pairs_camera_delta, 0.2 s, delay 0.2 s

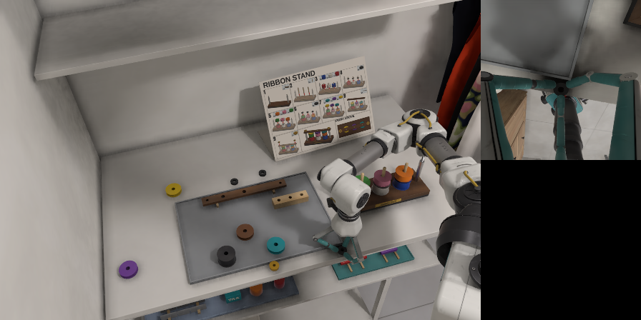R 311 294 1322, 7 71 70, 100 -1 -9, 22, tips 0 -17 166, 15 9 167, -15 9 167. Base. Camera 1133, -7 -71 -70

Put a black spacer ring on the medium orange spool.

position x=+43 y=-57 z=+0 rotation rx=-0.1 ry=+0.4 rz=+0.3 grip=-15 thumb thumb_x=+0 thumb_y=+5 thumb_z=-2 index index_x=-7 index_y=-4 index_z=-3 middle middle_x=+8 middle_y=-4 middle_z=-3 | base forward=+0 left=+0 turn_left=+0.0
